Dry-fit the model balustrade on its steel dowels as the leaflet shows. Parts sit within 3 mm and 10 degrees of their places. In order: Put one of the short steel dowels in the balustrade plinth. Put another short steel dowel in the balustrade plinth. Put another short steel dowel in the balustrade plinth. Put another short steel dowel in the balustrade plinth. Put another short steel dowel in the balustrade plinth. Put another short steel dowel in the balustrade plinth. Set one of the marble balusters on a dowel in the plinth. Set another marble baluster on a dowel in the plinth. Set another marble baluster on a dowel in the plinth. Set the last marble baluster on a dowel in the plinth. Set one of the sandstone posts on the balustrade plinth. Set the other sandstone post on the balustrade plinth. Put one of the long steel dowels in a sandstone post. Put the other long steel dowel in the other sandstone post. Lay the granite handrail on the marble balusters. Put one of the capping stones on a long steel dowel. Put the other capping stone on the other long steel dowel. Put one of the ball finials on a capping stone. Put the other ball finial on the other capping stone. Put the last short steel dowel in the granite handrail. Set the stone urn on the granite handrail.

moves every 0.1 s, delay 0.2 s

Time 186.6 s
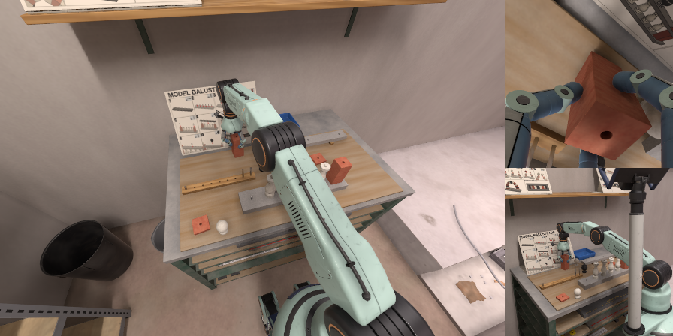C549 R483641409500600500593500538039t500485646i530516646m471516646e519573330 E486550

hold
hold
hold
hold
hold
Rt500507497i488496497m511496497
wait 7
R500496500t500510495i484494495m515494495
R500492500t500511495m516494495
R498487496i483493494m517493494
R497482490t500507497i482493494
R495477483t500503498i481493493m518494493
R494472478t500501499i481494493
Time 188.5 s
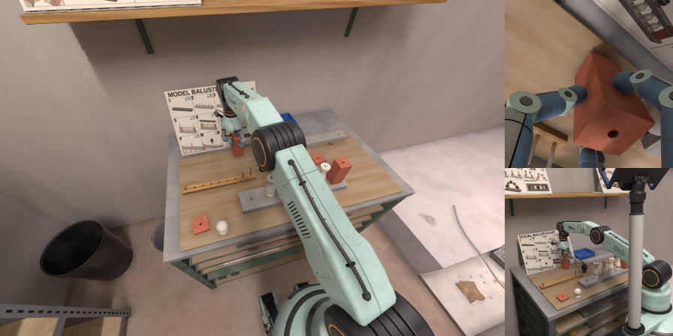C549 R482638408500600500593500538034t500491644i530516646m471515646e519569328 E486550

R493468471i481495493m519496493
R492467464i481496493m519497494
R495472458499501499500t500501500
R500479453499503499500m518498494
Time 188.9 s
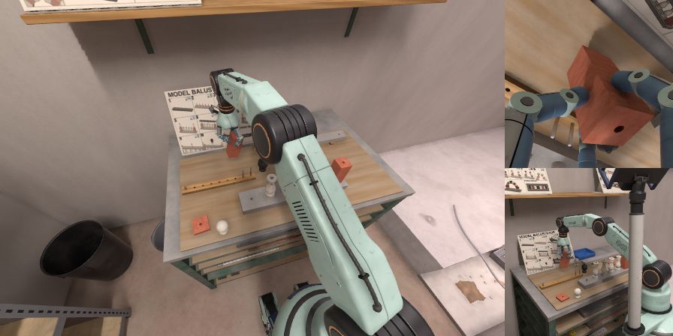C549 R479627398500600501593500538033t500492643i530515646m471515646e520551318 E486550

R506487450500504500500i481497494
R511493449500505500500i481498494m519497494
R512496448499505500500t500499500
R511497448499505499500m519498494
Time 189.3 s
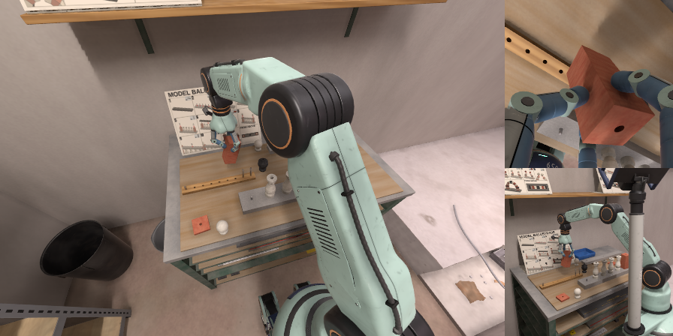C549 R480620380500600501594500534033t500491644i529515646m471515646e523536307 E486550

R513498450499504499500
R518499454499504500500t500505497i485493494m515493494
R524500461
R528503468m515493495
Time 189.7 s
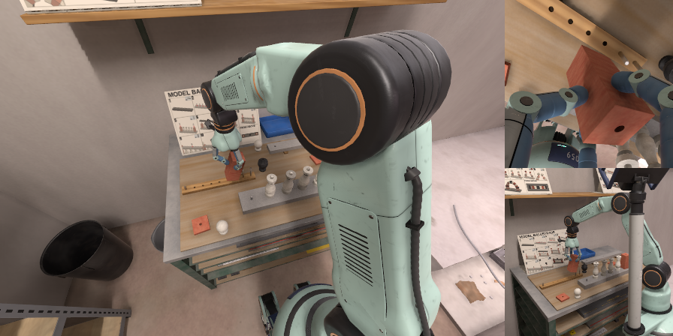C549 R486620356500600501596500527034t500491644i529515646m471515646e533520288 E486550

R526506477i484495495m516495495
R521508483
R513511490
R506512496
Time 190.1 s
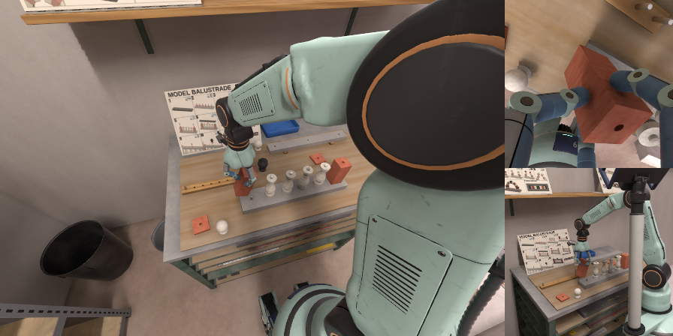C549 R496622344499600500597501526033t500492643i529513646m471513646e538516281 E486550

R502510499500500499500m517496495
R501507500t500503499i484496495
R501506499
hold
